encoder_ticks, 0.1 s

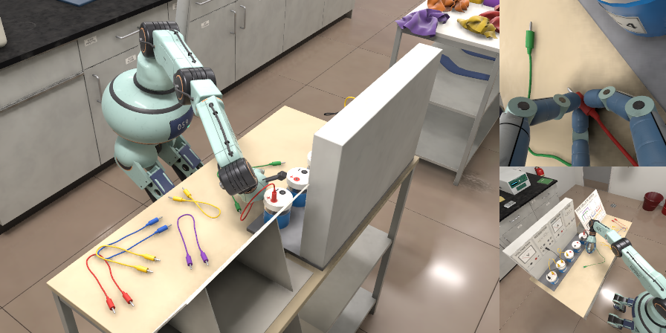R joints 39 74 27 35 106 41, 496 -275 13, -10 69 -72, 10 -71 -70, 8, tips 0 -11 143, 12 4 144, -12 4 144. Torso joints 205. Base. Camera 1003 -1303 984, -37 70 -61, 88 48 2
2488,2885,2350,2449,3253,2513,8,0,-11,143,12,4,144,-12,4,144,205,0,0,2048

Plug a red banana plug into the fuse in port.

2488,2886,2351,2449,3252,2513,0,0,-10,142,5,4,142,-6,3,141,205,0,0,2048
